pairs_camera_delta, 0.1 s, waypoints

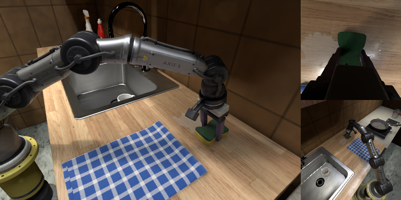R 200 104 546, 22 73 65, 52 48 -71, 48. Camera 1320, 0 -83 -56

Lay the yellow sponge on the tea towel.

position x=+3 y=+2 z=-2 rotation rx=-0.1 ry=-0.5 rz=+0.0 grip=-1
